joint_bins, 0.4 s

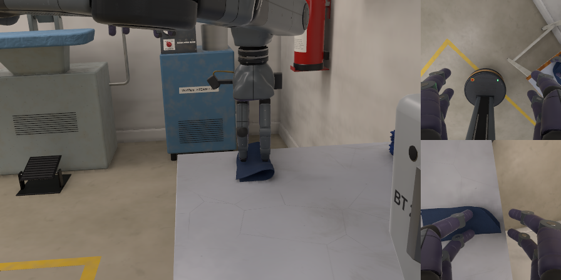R joints 69 87 -78 103 -93 79 161, 520 -420 21, 4 2 -100, 81 58 4, 69, tips 22 -44 176, 22 44 176, -22 44 176, -22 -44 176. L joints 105 21 -88 87 -77 98 -23, 530 -67 253, 0 0 -100, 0 -100 0, 151, tips 22 88 176, 22 -88 176, -22 -88 176, -22 88 176. Torso joints 513. Camera -180 -934 330, 70 64 -32, 66 -75 -4

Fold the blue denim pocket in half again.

127 129 129 132 128 127 103 115 128 128 128 128 128 128 128 128 128 128 129 127 128 128 128 128 128 128 128 255 128 128 128 128 128 128 128 128 128 128 128 128 128
